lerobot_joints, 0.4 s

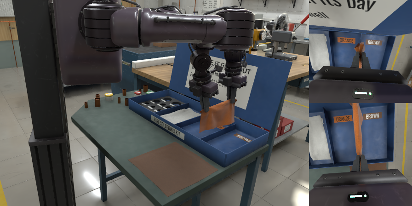R joints 91 19 -102 99 -72 -14 148, 484 -15 168, 24 6 -97, 35 -94 3, 3. L joints 90 -1 -106 39 -75 9 153, 642 46 169, 10 0 -100, 35 -94 4, 7. Torso joints 785. Base. Camera 8 -845 562, 28 89 -37, 96 -29 3
{"right_j1.pos": 91.0, "right_j2.pos": 19.1, "right_j3.pos": -102.4, "right_j4.pos": 99.2, "right_j5.pos": -72.1, "right_j6.pos": -14.4, "right_j7.pos": 148.4, "right_grip.pos": 3, "left_j1.pos": 89.8, "left_j2.pos": -1.1, "left_j3.pos": -106.4, "left_j4.pos": 38.9, "left_j5.pos": -74.8, "left_j6.pos": 8.8, "left_j7.pos": 152.7, "left_grip.pos": 6, "t1.pos": 785.4, "forward.pos": 0.0, "left.pos": 0.0, "turn_left.pos": 0.0}

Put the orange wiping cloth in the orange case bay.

{"right_j1.pos": 89.3, "right_j2.pos": 17.3, "right_j3.pos": -104.3, "right_j4.pos": 96.6, "right_j5.pos": -71.5, "right_j6.pos": -16.5, "right_j7.pos": 147.3, "right_grip.pos": 0, "left_j1.pos": 87.2, "left_j2.pos": -1.1, "left_j3.pos": -106.1, "left_j4.pos": 37.3, "left_j5.pos": -71.5, "left_j6.pos": 8.5, "left_j7.pos": 151.9, "left_grip.pos": 6, "t1.pos": 785.4, "forward.pos": 0.0, "left.pos": 0.1, "turn_left.pos": 0.0}
